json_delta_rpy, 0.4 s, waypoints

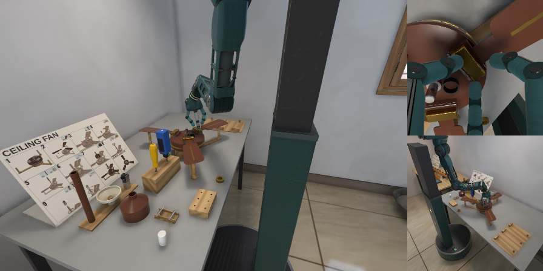R 331 -313 873, -8 -12 -99, -100 2 8, 40, tips 0 -26 153, 26 15 153, -25 14 153. Base. Camera -65 596 1249, 34 -85 -41, -93 -36 -3

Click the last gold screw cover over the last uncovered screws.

{"arm": {"position": {"x": 3.4, "y": 2.1, "z": -4.1}, "rotation": {"roll": 6.2, "pitch": -4.7, "yaw": -0.3}, "grip": 0.06, "thumb": {"thumb_x": 0.0, "thumb_y": 12.4, "thumb_z": -0.7}, "index": {"index_x": -16.8, "index_y": -9.9, "index_z": -0.6}, "middle": {"middle_x": 12.1, "middle_y": -7.1, "middle_z": -0.6}}}
